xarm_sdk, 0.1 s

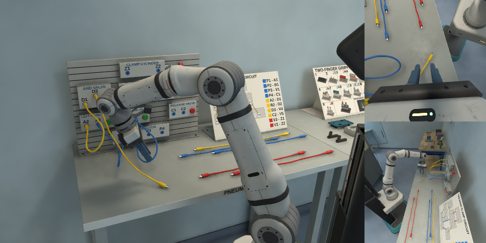R 480 -173 125, -42 -22 -88, -44 90 -1, 26. Base. Camera 149 679 606, 22 -90 -37, -97 -24 0
arm.set_servo_cartesian([480.2, -173.0, 125.3, -179.5, -28.1, -153.9])
arm.set_gripper_position(204)
base.move(0.0, 0.0, 0.0)

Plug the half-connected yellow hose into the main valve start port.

arm.set_servo_cartesian([459.7, -172.5, 103.2, -179.8, -27.5, -163.7])
